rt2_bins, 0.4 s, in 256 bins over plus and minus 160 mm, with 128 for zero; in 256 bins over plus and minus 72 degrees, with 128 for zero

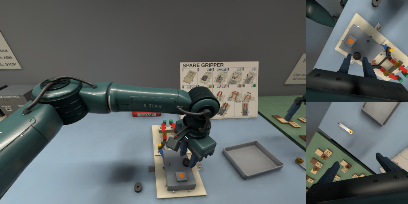R 425 -597 132, 0 0 -100, 57 82 0, 110. L 347 -128 79, 0 0 -100, 92 39 0, 34. Base. Camera 118 -5 443, 84 -5 -54, -6 -100 0

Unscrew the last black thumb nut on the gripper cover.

0 128 128 128 128 128 128 0 128 128 115 128 128 128 176 128 128 128
